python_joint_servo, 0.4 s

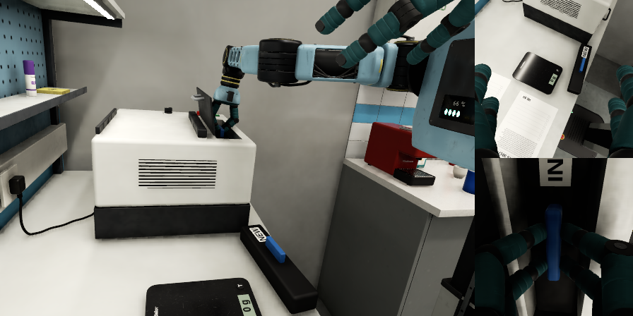R joints 87 8 89 82 -79 -91 90, 398 -606 186, 13 0 -99, -99 0 -13, 7, tips 19 -12 130, 19 11 130, -19 11 130, -19 -12 131. L joints 66 48 -29 130 -81 86 -75, 381 65 419, 25 -69 -68, -90 -42 10, 112, tips 19 66 131, 19 -66 131, -19 -66 131, -19 66 131. Torso joints 882. Camera 589 339 379, -25 -92 -29, -97 23 9
right.servo_j([1.516, 0.135, 1.548, 1.440, -1.376, -1.596, 1.568])
right.gripper.move(0.007)
right.move_thumb(0.019, -0.012, 0.130)
right.move_index(0.019, 0.011, 0.130)
right.move_middle(-0.019, 0.011, 0.130)
right.move_ring(-0.019, -0.012, 0.131)
left.servo_j([1.146, 0.837, -0.502, 2.276, -1.407, 1.493, -1.309])
left.gripper.move(0.112)
left.move_thumb(0.019, 0.066, 0.131)
left.move_index(0.019, -0.066, 0.131)
left.move_middle(-0.019, -0.066, 0.131)
left.move_ring(-0.019, 0.066, 0.131)
torso.move(0.882)

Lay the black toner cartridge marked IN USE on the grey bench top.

right.servo_j([1.647, 0.147, 1.436, 1.418, -1.485, -1.705, 1.584])
right.gripper.move(0.000)
right.move_thumb(0.019, 0.015, 0.113)
right.move_index(0.019, -0.029, 0.098)
right.move_middle(-0.019, -0.029, 0.098)
right.move_ring(-0.019, 0.030, 0.097)
left.servo_j([1.156, 0.835, -0.499, 2.271, -1.399, 1.499, -1.305])
torso.move(0.878)
